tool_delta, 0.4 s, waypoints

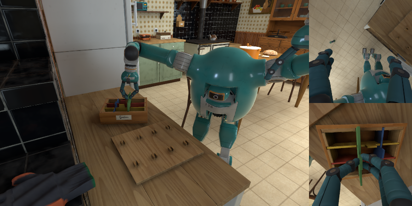R -142 385 863, -13 99 1, -99 -12 -6, 0, tips 0 -9 144, 12 8 145, -12 8 146. L 429 162 495, 0 100 0, -91 0 42, 126, tips 0 75 145, 12 -74 147, -12 -74 147. Camera 512, 0 44 90, 100 0 0

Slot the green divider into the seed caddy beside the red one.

R500497530500501500501t500524486i500483491m500480490 L500500500
